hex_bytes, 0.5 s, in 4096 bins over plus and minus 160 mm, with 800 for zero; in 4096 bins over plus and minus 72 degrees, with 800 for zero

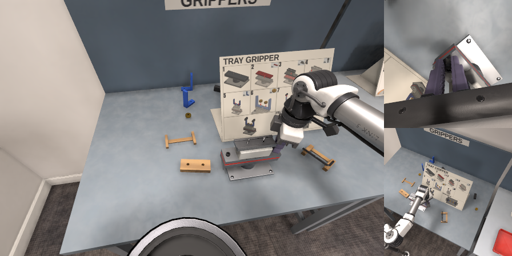R 268 444 327, 0 100 0, -33 1 -94, 12. Base. Camera 526, 0 74 68, 100 0 0

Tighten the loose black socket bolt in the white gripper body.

800800800800800800C12800800800
